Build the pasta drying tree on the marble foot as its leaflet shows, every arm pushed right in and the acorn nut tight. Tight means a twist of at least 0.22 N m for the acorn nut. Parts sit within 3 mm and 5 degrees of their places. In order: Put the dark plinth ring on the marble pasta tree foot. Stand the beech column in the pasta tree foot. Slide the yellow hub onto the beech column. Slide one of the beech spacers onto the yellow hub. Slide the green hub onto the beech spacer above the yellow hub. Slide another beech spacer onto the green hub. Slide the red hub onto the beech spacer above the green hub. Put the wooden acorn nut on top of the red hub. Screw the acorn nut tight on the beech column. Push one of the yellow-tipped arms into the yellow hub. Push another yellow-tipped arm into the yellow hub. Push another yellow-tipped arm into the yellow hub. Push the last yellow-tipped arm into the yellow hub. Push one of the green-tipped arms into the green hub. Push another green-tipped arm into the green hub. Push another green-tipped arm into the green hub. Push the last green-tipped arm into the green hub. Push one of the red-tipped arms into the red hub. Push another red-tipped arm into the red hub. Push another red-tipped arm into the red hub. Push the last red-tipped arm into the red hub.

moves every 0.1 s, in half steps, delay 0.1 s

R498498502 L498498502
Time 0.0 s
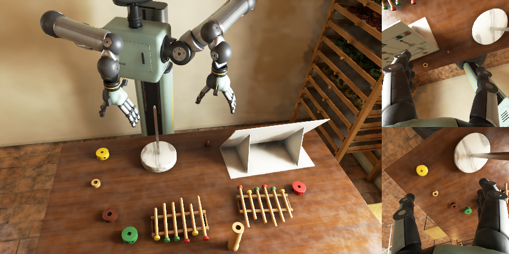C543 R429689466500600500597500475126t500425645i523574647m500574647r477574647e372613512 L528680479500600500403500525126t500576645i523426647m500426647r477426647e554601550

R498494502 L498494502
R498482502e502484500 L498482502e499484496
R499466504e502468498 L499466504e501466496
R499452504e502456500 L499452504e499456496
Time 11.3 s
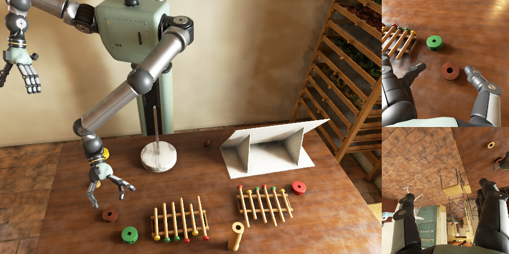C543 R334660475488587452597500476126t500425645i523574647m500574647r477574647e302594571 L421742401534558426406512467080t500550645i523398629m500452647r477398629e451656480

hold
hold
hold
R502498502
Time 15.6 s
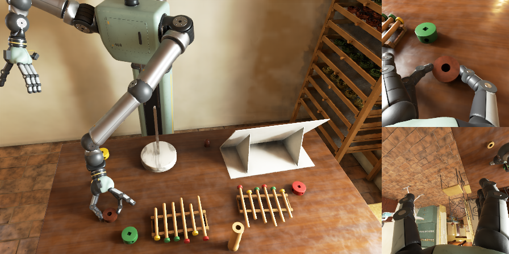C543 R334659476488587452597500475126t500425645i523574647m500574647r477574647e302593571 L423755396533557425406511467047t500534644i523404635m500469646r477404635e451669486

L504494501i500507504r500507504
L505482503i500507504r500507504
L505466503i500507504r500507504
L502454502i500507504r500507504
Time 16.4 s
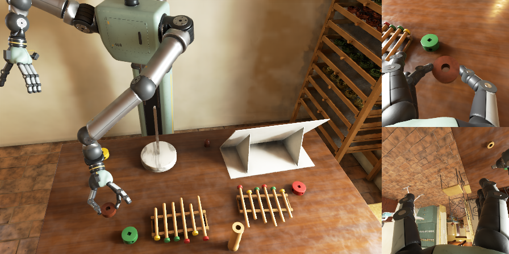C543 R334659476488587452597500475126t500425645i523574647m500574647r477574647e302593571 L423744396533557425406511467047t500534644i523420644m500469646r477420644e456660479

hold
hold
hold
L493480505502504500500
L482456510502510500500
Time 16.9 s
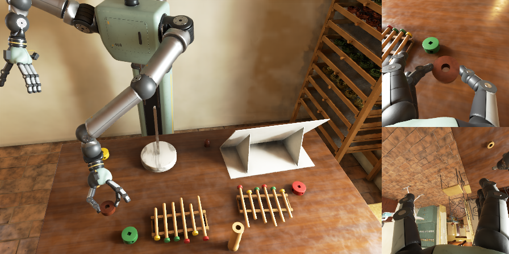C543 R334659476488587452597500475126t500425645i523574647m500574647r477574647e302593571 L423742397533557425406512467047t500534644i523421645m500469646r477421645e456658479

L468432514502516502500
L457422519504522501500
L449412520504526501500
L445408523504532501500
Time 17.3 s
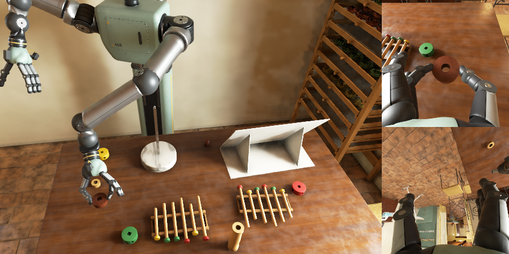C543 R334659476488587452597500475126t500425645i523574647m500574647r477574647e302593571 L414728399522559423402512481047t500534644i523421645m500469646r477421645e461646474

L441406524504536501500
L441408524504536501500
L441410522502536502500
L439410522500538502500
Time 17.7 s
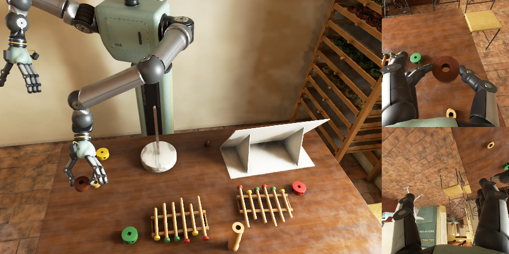C543 R334659476488587452597500475126t500425645i523574647m500574647r477574647e302593571 L401708404501562421401511507047t500534644i523421645m500469646r477421645e468630472

L439410522498538500500
L440412524498538500500
L440410524496536503500
L438412524496534503500
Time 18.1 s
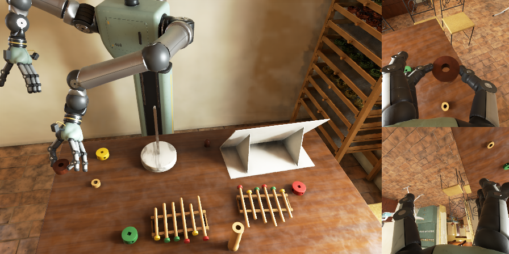C543 R334659476488587452597500475126t500425645i523574647m500574647r477574647e302593571 L386689409479561423407511535047t500534644i523421645m500469646r477421645e473618472

L443418521496530503500
L448424516496524503500
L460442514496516501500
L472458512498512500500
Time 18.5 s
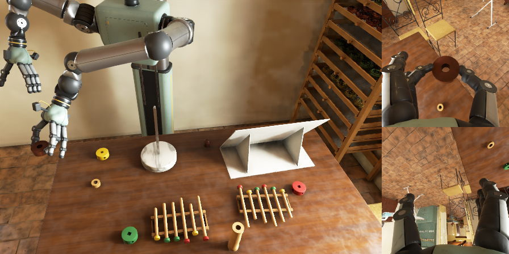C543 R334659476488587452597500475126t500425645i523574647m500574647r477574647e302593571 L374672413463558427415511552047t500534644i523421645m500469646r477421645e472611474

L485476507
L498490502500502502500
hold
hold
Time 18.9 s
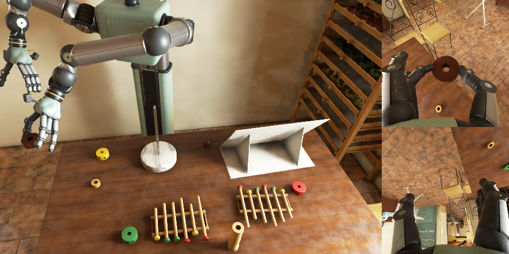C543 R334659476488587452597500475126t500425645i523574647m500574647r477574647e302593571 L370668414460558429418511555047t500534644i523421645m500469646r477421645e472609474

hold
B498503499
B495509496
B491516493
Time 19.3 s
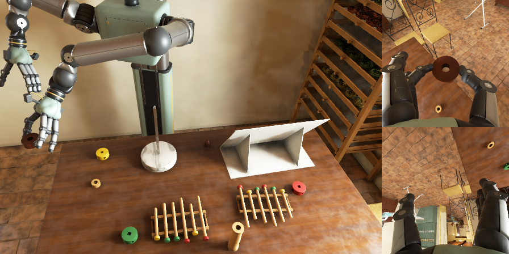C543 R335660476488587452597500475126t500425645i523574647m500574647r477574647e304593572 L370669414460558429418511556047t500534644i523421645m500469646r477421645e474609475

B487523490
B484530487
B481536485
B477541483
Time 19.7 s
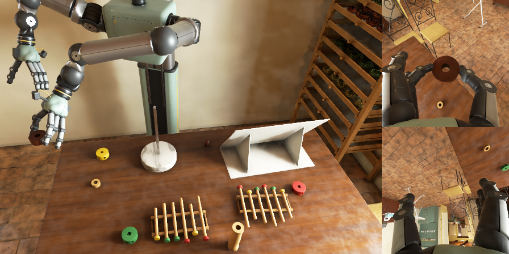C543 R343659483486587452596500472126t500425645i523574647m500574647r477574647e317593580 L377668420457558430420511558047t500534644i523421645m500469646r477421645e483609477

B475545481
B473550478
R504496501 B471554477
B469558475
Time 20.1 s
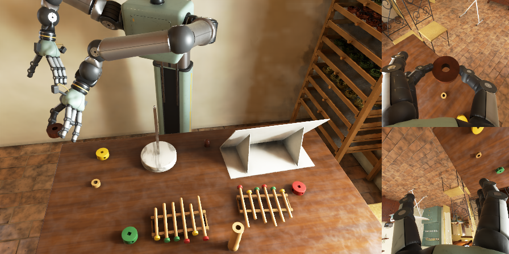C543 R360659494483587453594500466126t500425645i523574647m500574647r477574647e341593594 L390668429453558433423511563047t500534644i523421645m500469646r477421645e500609480

B468560474
B467563473
B466563473
B466563473
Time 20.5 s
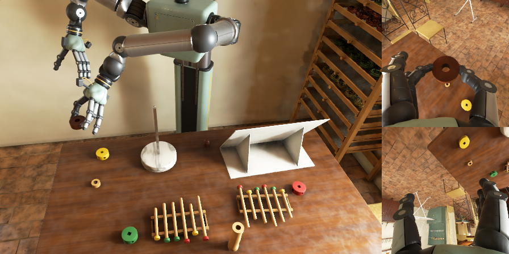C543 R382659507480587455591500459126t500425645i523574647m500574647r477574647e371593608 L407668440448558437428511569047t500534644i523421645m500469646r477421645e521609482

B466563473
B467562474
B468560474
B469558475
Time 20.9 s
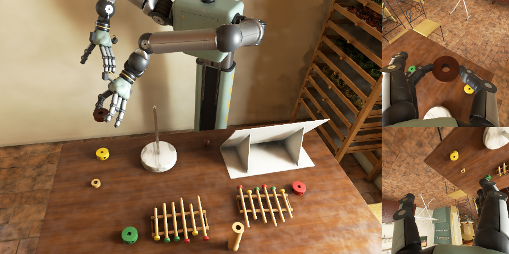C543 R406659519476587457588500452126t500425645i523574647m500574647r477574647e403593620 L425668450443558441434511575047t500534644i523421645m500469646r477421645e541609483

B471555477
B472551478
B475546480
B478541482
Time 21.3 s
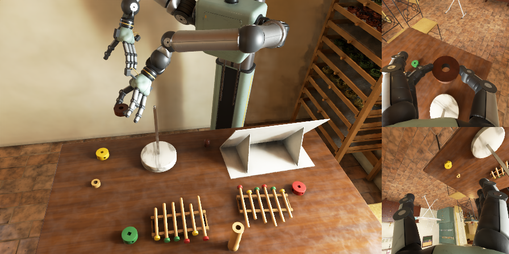C543 R427659527473587458584500446126t500425645i523574647m500574647r477574647e430593629 L441668458439558445440511579047t500534644i523421645m500469646r477421645e559609482

B481536485
B483530487
B487523490
B491517493
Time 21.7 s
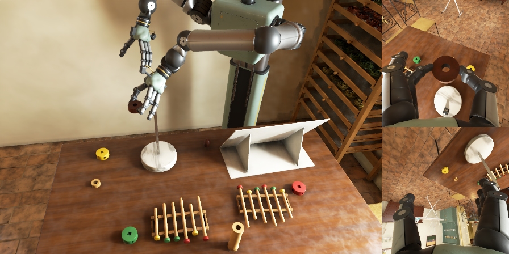C543 R441659532471587460581500442126t500425645i523574647m500574647r477574647e446593633 L452668461437558448443511582047t500534644i523421645m500469646r477421645e569610481

B494510496
hold
hold
hold
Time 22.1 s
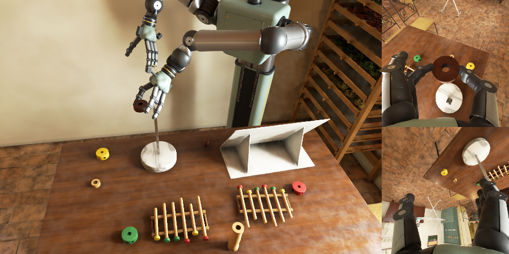C543 R444659533471587460581500441126t500425645i523574647m500574647r477574647e450593633 L455668462436558449444511582047t500534644i523421645m500469646r477421645e572610481

hold
hold
Lt500471491i500502501m500544480r500502501
hold
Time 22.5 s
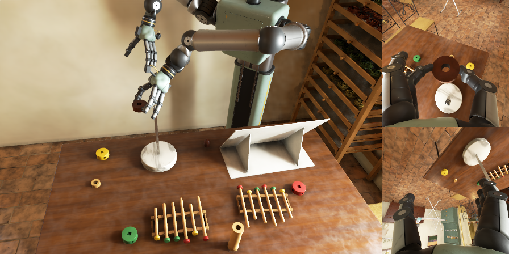C543 R444659533471587460581500441126t500425645i523574647m500574647r477574647e450593633 L454668463436558449444511582047t500534644i523421645m500469646r477421645e572609481

hold
hold
L519500513
L534500526
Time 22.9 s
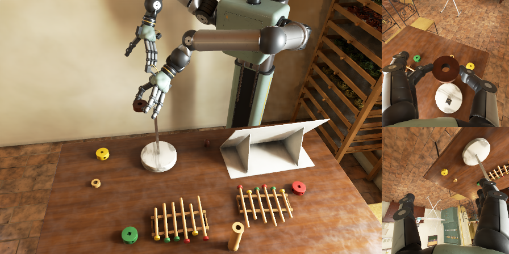C543 R444659533471587460581500441126t500425645i523574647m500574647r477574647e450593633 L455668463436558449444511582047t500534644i523423645m500469646r477422645e572609481

L543498534
L543500534
L541502533
L536506528
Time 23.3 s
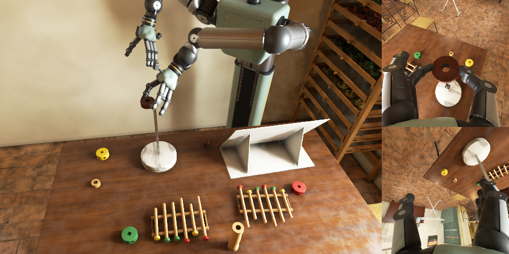C543 R444659533471587460581500441126t500425645i523574647m500574647r477574647e450593633 L463669470436557449444511582047t500534644i523423645m500469646r477423645e577607479

L524514518
L512518508
L505520503
L502520502
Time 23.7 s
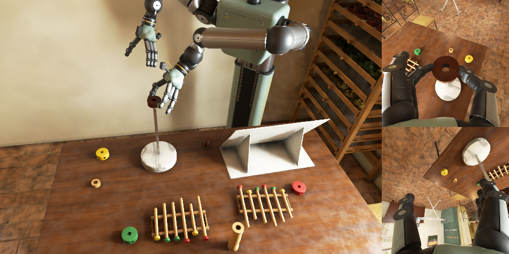C543 R444659533471587460581500441126t500425645i523574647m500574647r477574647e450593633 L467672473436558449444511582047t500534644i523423645m500469646r477423645e577609478

L502520502
L504518501
L504516501
L504516499
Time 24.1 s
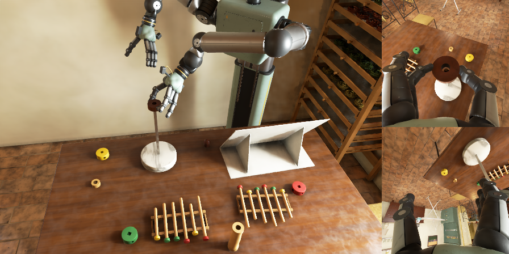C543 R444659533471587460581500441126t500425645i523574647m500574647r477574647e450593633 L467677473436558449444511582047t500534644i523423645m500469646r477423645e576611477

hold
hold
L502498502
hold
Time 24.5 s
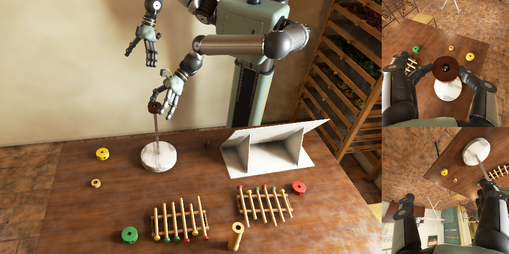C543 R444659533471587460581500441126t500425645i523574647m500574647r477574647e450593633 L467679473436558449444511582047t500534644i523423645m500469646r477423645e576612477

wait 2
L504520501
L504546501
L502562500
L502568500
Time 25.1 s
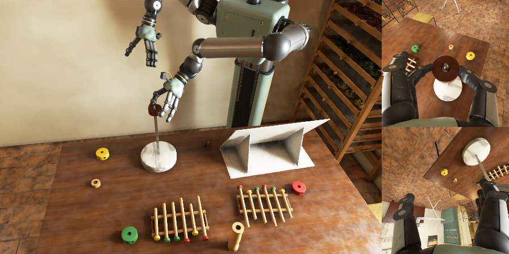C543 R444659533471587460581500441126t500425645i523574647m500574647r477574647e450593633 L467685473437558449444511582047t500534644i523423645m500469646r477423645e575616477

L504572501
L506572501
L506572501
L504572501
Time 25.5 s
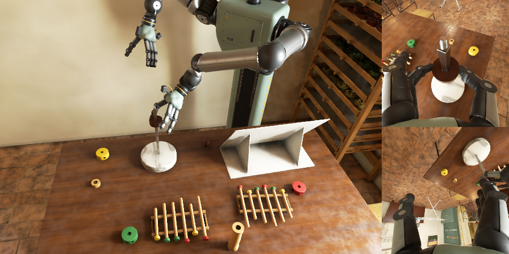C543 R444659533471587460581500441126t500425645i523574647m500574647r477574647e450593633 L467701473436558449444511582047t500534644i523423645m500469646r477423645e573625476

L504574499
L502572502
L502574502
L504574501
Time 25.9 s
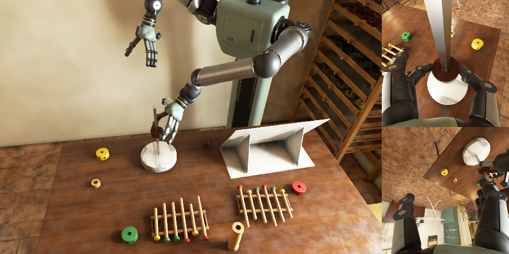C543 R444659533471587460581500441126t500425645i523574647m500574647r477574647e450593633 L467718473437558449444511582047t500534644i523423645m500469646r477423645e570634477

L504572501
L502572502
L502572502
L505570503
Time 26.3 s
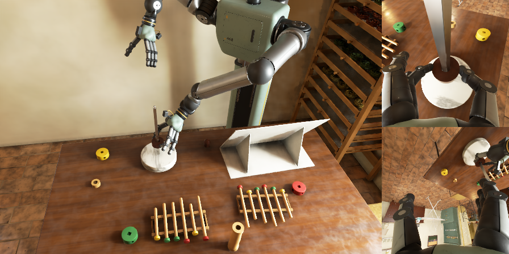C543 R444659533471587460581500441126t500425645i523574647m500574647r477574647e450593633 L467734473437558449444511582047t500534644i523423645m500469646r477423645e566643480

L504560501
L502546502
L504524501
hold
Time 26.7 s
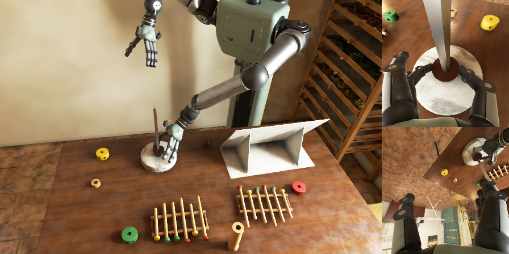C543 R444659533471587460581500441126t500425645i523574647m500574647r477574647e450593633 L467746473436558448444511582047t500534644i523423645m500469646r477422645e564649483

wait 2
Lt500485497m500524493
Lt500499500m500501500
Lt500501500m500499500
L502500502
Lt500501500
